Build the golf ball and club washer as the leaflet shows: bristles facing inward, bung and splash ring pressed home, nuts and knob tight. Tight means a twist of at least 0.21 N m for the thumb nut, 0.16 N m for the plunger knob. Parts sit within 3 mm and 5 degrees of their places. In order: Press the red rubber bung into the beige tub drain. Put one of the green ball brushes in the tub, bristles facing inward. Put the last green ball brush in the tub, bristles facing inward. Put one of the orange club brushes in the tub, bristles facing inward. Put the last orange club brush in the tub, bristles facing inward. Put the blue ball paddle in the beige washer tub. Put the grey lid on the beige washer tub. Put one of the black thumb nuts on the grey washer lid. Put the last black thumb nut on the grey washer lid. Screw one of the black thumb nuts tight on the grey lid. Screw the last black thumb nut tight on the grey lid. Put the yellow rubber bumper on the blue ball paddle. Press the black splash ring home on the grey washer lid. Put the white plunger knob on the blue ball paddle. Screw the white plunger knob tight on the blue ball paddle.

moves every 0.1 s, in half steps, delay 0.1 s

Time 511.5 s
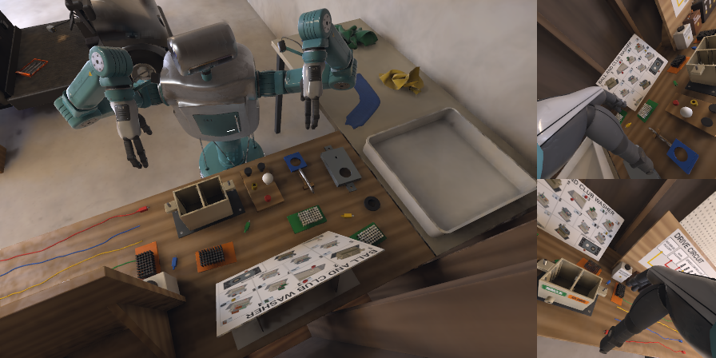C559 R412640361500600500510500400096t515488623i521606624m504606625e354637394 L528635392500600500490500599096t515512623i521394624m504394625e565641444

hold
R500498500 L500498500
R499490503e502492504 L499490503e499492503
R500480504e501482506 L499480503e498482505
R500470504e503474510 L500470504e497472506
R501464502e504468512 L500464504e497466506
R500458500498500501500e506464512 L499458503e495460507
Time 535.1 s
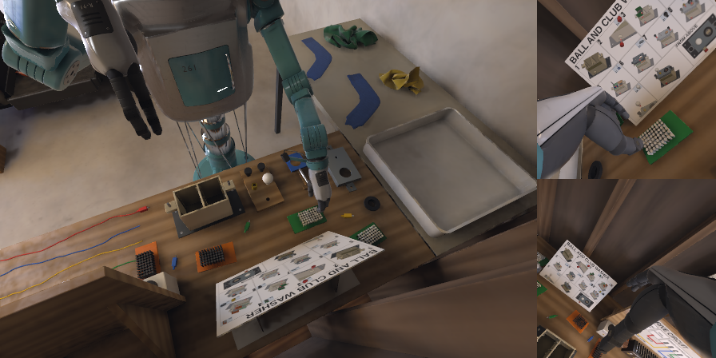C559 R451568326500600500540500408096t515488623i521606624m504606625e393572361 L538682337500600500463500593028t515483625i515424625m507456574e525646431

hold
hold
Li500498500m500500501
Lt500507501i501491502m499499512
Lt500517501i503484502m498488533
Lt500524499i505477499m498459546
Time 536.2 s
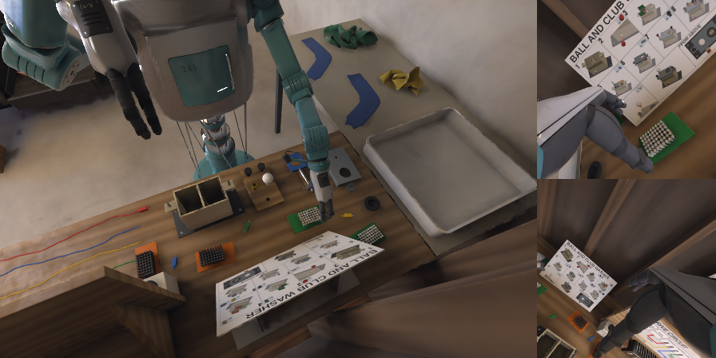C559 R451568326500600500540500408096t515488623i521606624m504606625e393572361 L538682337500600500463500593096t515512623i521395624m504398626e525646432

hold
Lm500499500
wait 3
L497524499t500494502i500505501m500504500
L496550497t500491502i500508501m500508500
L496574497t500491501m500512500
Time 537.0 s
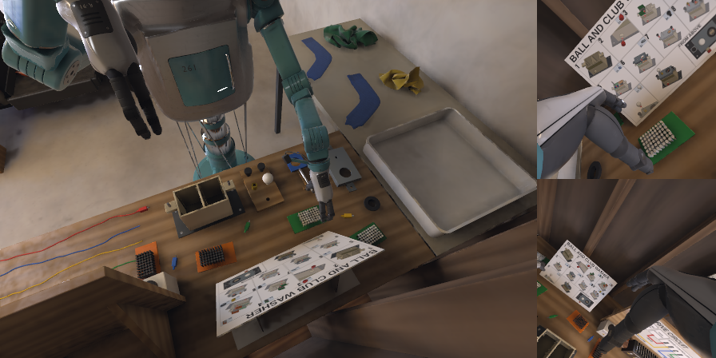C559 R451568326500600500540500408096t515488623i521606624m504606625e393572361 L538686337500600500463500593096t515509624i521398625m504396625e524647432

L496582497i500504500m500505500
L499582498t500497500i500504500m500505500
L500574500t500499500i500501500m500501500
L500556500t500492501i500505501m500504500
L500538500t500499500i500502500m500502500
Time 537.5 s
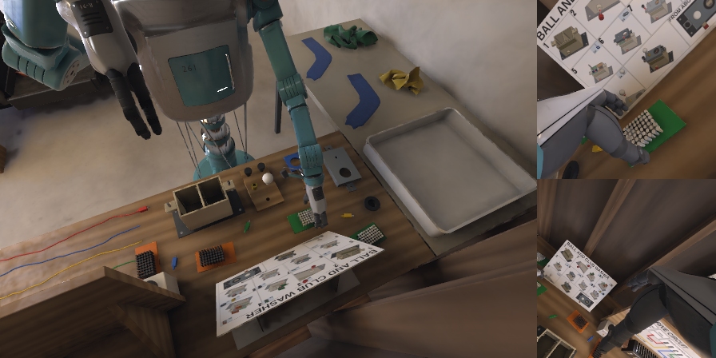C559 R451568326500600500540500408096t515488623i521606624m504606625e393572361 L538705337500600500463499593081t515501625i521405626m504406625e520649431

L499518498t500495500i500503500m500502500
L500506500t500488500i500508500m500504500
Lt500501500i501500500m500501500
Lt500502500i501499500m500502500
Lt500499499i500503499m500507500
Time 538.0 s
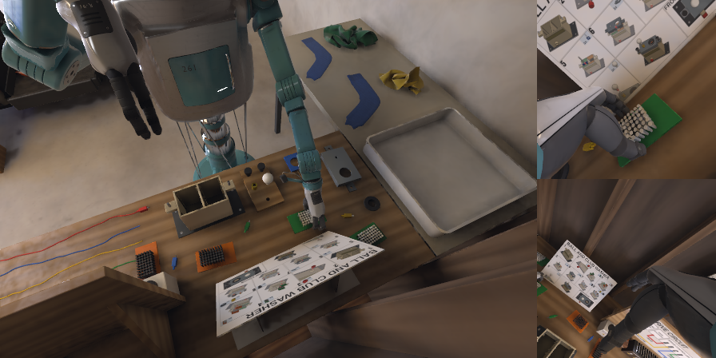C559 R451568326500600500540500408096t515488623i521606624m504606625e393572361 L538709337500600500463500593069t515494625i521411626m504410625e519648430

Lt500492499i500509499m500512500
Lt500491500i500510500m500512500
Lt500489500i500512500m500512500
Lt500490500i500512500m500512500
Lt500499500i500511500m500502500
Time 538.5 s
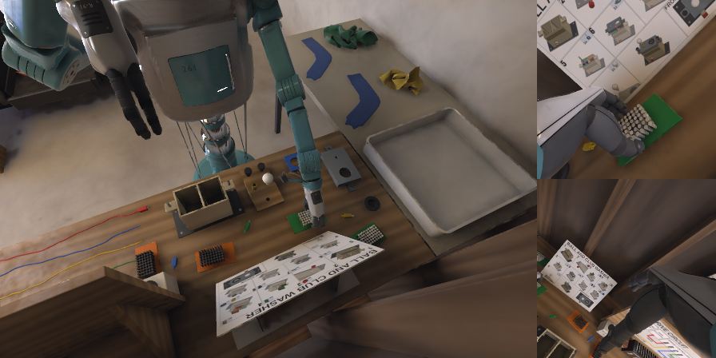C559 R451568326500600500540500408096t515488623i521606624m504606625e393572361 L538709337500600500463500593045t515485625i521424625m504425626e519648430

Lt501489498i500505499m500503498
Lt502474494i499511497m500506497
Lt503463489i499517494m500510496
Lt502467491i499519495m500511497
Lt502465490i499524494m501516496
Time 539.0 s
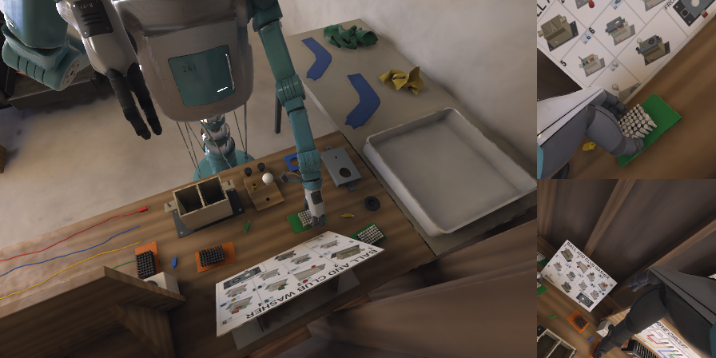C559 R451568326500600500540500408096t515488623i521606624m504606625e393572361 L538709337500600500463500593042t516482624i521425625m504425625e519648430

Lt502466490
Li500523494m501515496
hold
hold
R502512508500496500500t500502501i500498501m500499500e485508497 L500476500
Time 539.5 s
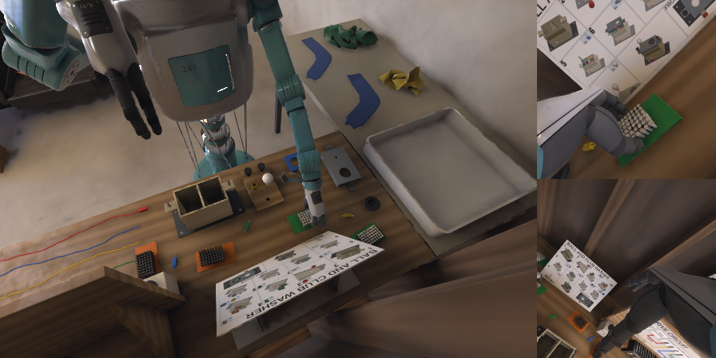C559 R451568326500600500540500408096t515488623i521606624m504606625e393572361 L538709337500600500463500593042t516483624i521427625m504426625e519648430

R504526516500490500500t500508502i500495501m500497500e476512492 L499448503
R503538523500484500500t500504501i500496501m500495500e463518490 L494418505499502503500
R502546530500480500500t500506501i500497501m500498500e454518490 L483406511498502505500
R504554534500478500500t500516502i500490502m500495500e451518492 L463412528500506513500e527506526
R505556536502478499500t500504500i500495500e452518494 L443428546500508522500e526514536
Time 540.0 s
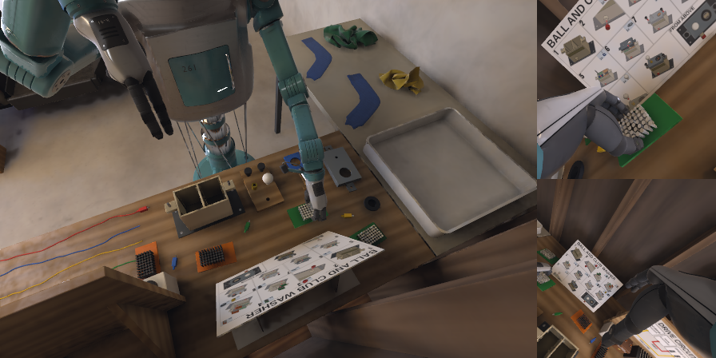C559 R452576332500600500551500414090t515496625i521600626m504602625e383576359 L535692338497600499464500593042t516483624i521427625m505426625e524650435

R505556536502478499500t500500499m500495500e461526493 L430440557500510527500
R505552536502478499500t500497499i500501499m500495500 L428442556501510529500
R504552534502478499500t500501499i500498499m500495500 L427444554502512530500
R503552532500478500500t500503500i500494500m500495500 L424444549502512535500
R504554534500478500500t500503500i500496500m500495500 L425450546502514538500
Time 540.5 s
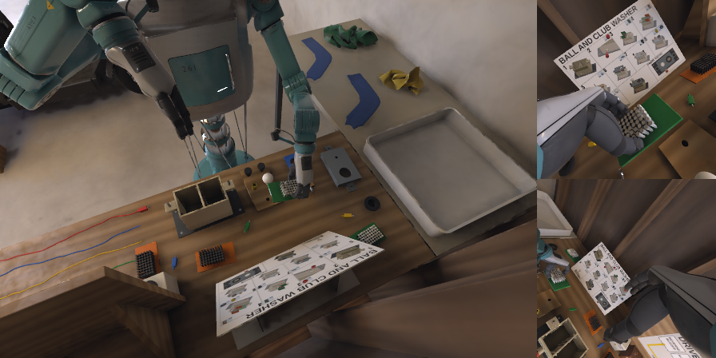C559 R453591341500600500567500426078t515501625i521593625m504594625e376584357 L516676353473596500474492596042t515483624i521427625m505426625e526655443

R505554536502478499500t500504500i500495500m500493500 L425456542502514538500
R505554536502478499500i500496500m500495500 L428462535502514538500
R504554534500478500500t500506500i500494500m500493500 L431468532502514538500
R503554532500478500500t500509500 L437470526500514538500e495508512
R503552532501478502500t500511500i500494500m500493500 L441474522500514538500e501506511
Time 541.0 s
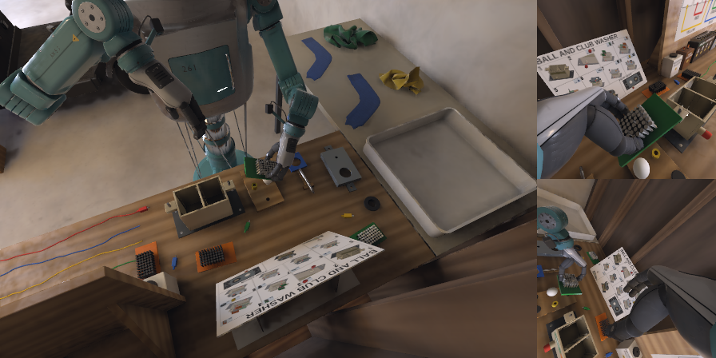C559 R454605350500600499581499441063t515507625i521585626m504585625e371594356 L496665363444583506489486598042t515483624i521427625m505426625e522659447

R504554534501478502500t500509500 L444476518501514536500
R506556533500478500500t500504500i500494500m500495500 L443478516501514536500e488510506
R502552530502480499500t500503500i500495500m500495500 L441480517502514538500e499504512
R501548529502482499500t500503500i500495500m500495500 L443482516502514538500e498506513
R504538525500484500500t500504500i500495500m500495500 L447484512499512537500e490508507
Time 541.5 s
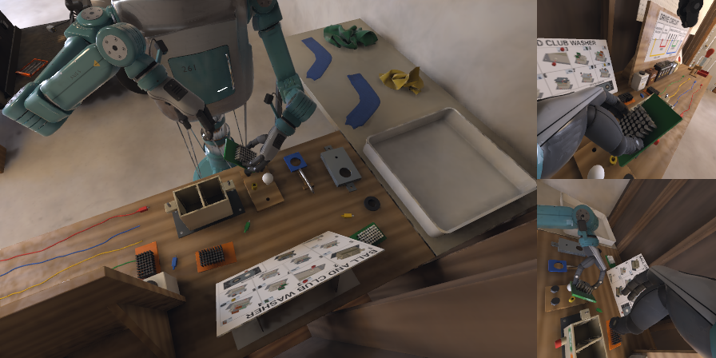C559 R455618358500600500590500456046t515517625i521578626m504577625e369602357 L482659367423563514505485599042t515483624i521427625m505426625e521660448

R503526519500488500500t500504500i500495500m500496500 L450488504499512537500e493506504
R500512509t500506499i500496499 L454494494501514536500e501498497
Rt501513497i500491498m500495499 L459500490501514536500e502494490
Rt500501500i500498500m500499500 L464506483500512538500e499492485
R500500500t499496501i500502501 L469512475499512537500e492492475
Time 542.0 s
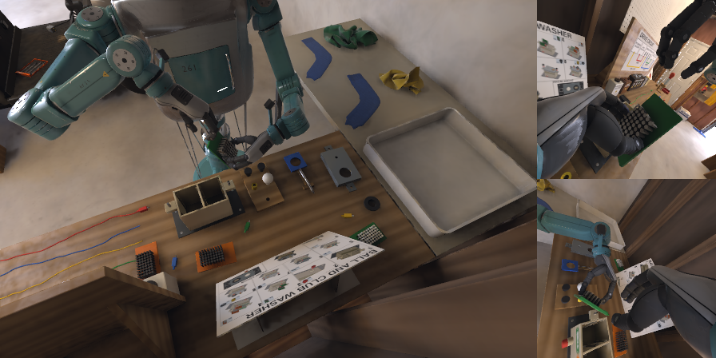C559 R456624362500600500593500464025t516528623i521568624m504570625e368605357 L467655368409532525523490597042t515483624i521427625m505426625e520660448

Rt499494501 L474516468501512536500e473490462
Rm500501500 L477520465501512533500e458490454
L480518470500510530500e458488454
L484516479500508522500
L492508489500504513500
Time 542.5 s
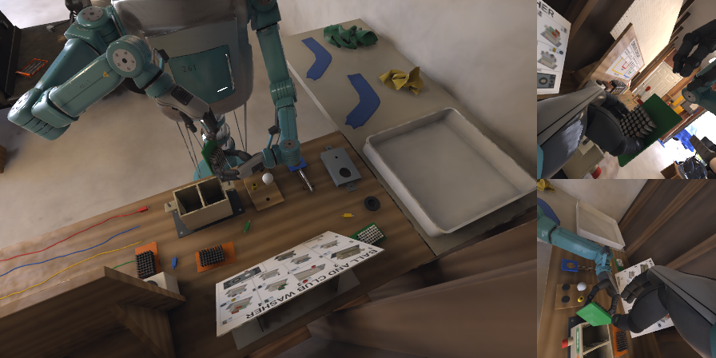C559 R456624362500600500593500464034t515522624i521571626m504571625e368605357 L461658361406503535535499594042t515483624i521427625m505426625e511657437

L497502495
hold
Lt503464489
hold
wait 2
R500520500
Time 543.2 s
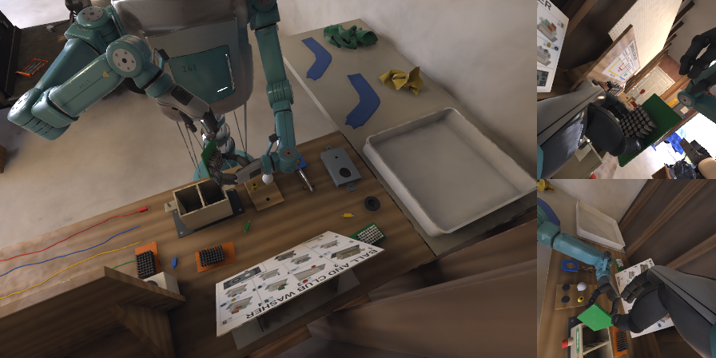C559 R456624362500600500593500464034t515522624i521571626m504571625e368605357 L460659359407500536536500593042t515483624i521427625m505426625e510657436

R503542501
R503552501498502501500
R503548501
R500542500500502500500
R500536500
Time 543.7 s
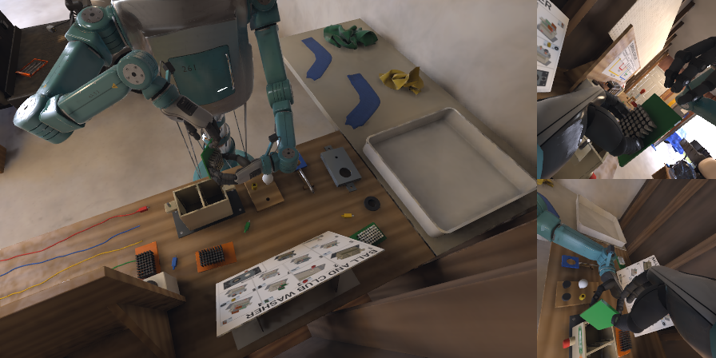C559 R456634362500600499593500463034t515522624i521571626m504571625e366612358 L460659360407500536536500593042t515483624i521427625m505426625e511657436

R500530500
R500524500e495504503
R500514500
hold
hold
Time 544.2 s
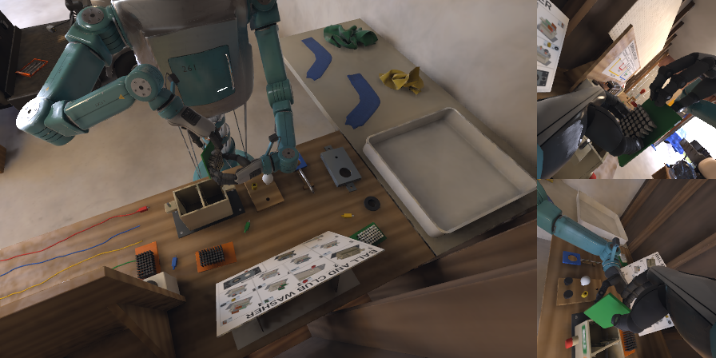C559 R456640362500600499593500462034t515522624i521571626m504571625e365613359 L460659360407500536536500593042t515483624i521427625m505426625e511657436

Rt500503500i500497500m500498500
Rt500505500i500494500m500495500
hold
Rt500504500i500494500m500495500
Rt500504500i500494500m500495500
Ri500494500m500495500
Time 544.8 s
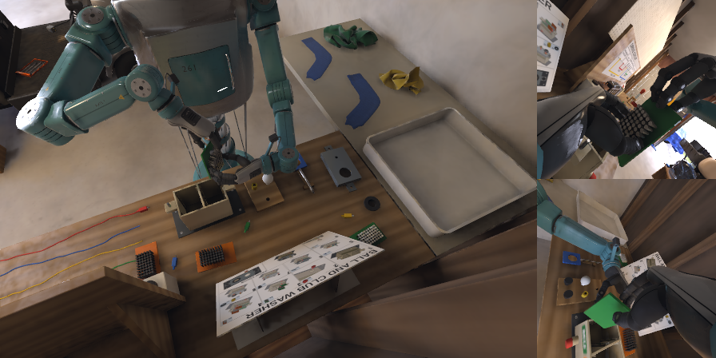C559 R456640362500600500593500462022t515528624i521564626m504565625e365613359 L460659360407500536536500593042t515483624i521427625m505426625e511657436

Rt500504500i500494500m500495500
Rt500504500i500494500m500495500
Rt500504500i500494500m500495500
Rt500504500i500493499m500495500
Rt500504500m500495500
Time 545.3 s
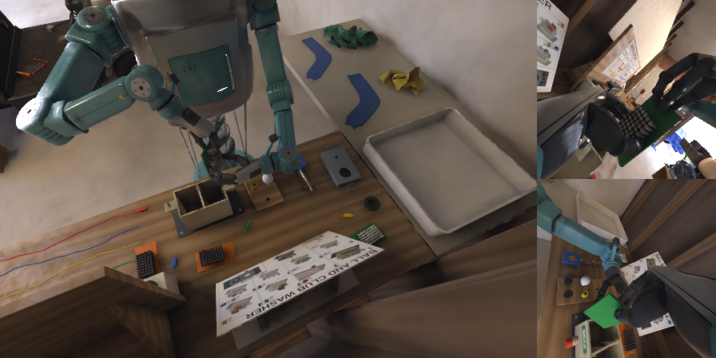C559 R456640362500600500593500462007t515534624i521555626m504557625e365613359 L460659360407500536536500593042t515483624i521427625m505426625e511657436

Rt500504500i500498499m500495500
Rt500501500m500500499
Rt501513495i499490496m500497497
Rt503525489i498482492m500493496
Rt504532484i498477488m500490495
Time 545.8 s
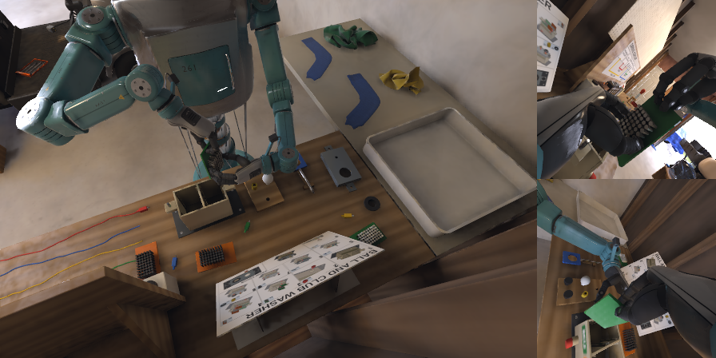C559 R456640362500600500593500462001t516537624i521553625m504554624e365613359 L460659360407500536536500593042t515483624i521427625m505426625e511657436

Ri497477488
Ri496477488m501490495 Lt504464489
Lt502481497i499511498m500508498
Lt499500500i500501500m500501500
L502500499t500501500i500499500m500499500
L504500500t500501500i500498500m500498500
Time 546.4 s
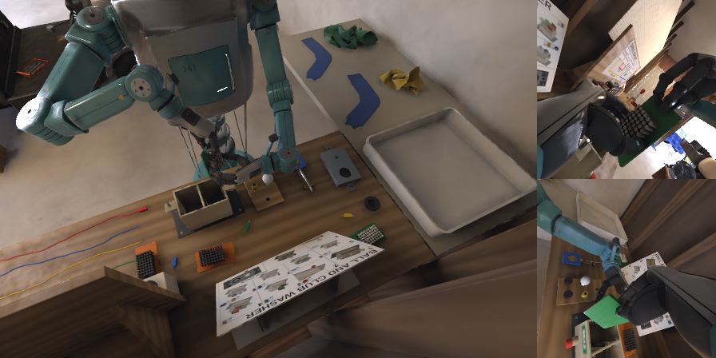C559 R456640362500600500593500462000t515538624i521552625m504553624e365613359 L460659360407500536536500593045t515485625i521426626m505426626e511657436

L504498500t500501500i500498500m500498500
L504498498t500502500i500498500m500497500
L519498493t500506500i500493500m500493500
L545498483t500510500i500488500m500488500
L567506477500492500500t500513500i500484500m500485500
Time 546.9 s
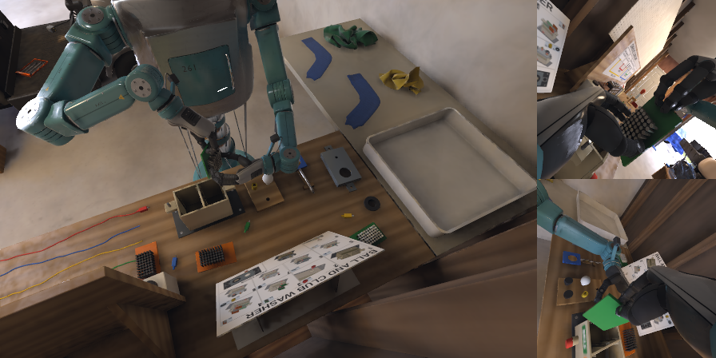C559 R456640362500600500593500462000t515538624i521552625m504553624e365613359 L463659358407500536536500593056t515490625i521419626m504419626e512654433

L574520477500480500500
R497502499500506500500 L567532481500470500500m500494499
R495504498500514500500 L554536487500464500500
R493506495500522500500 L543536491500464500500
R492506493500530500500 L532528492500470500500
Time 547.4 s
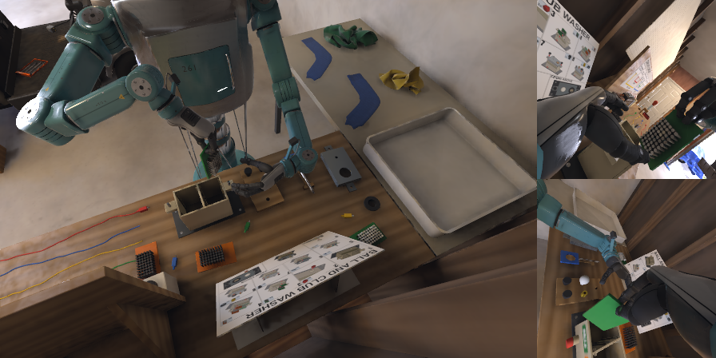C559 R455641361500600500590500456000t515538624i521552625m504553624e365614359 L480665353401500514514500599081t515501625i521406626m504406625e516657440

R489508492500534500500 L523518492500480500500t500499500
R487510493500534500500
R487510493500534500500 L502502499
R489510492500534500500
R489510492500534500500 L498500501500500500500
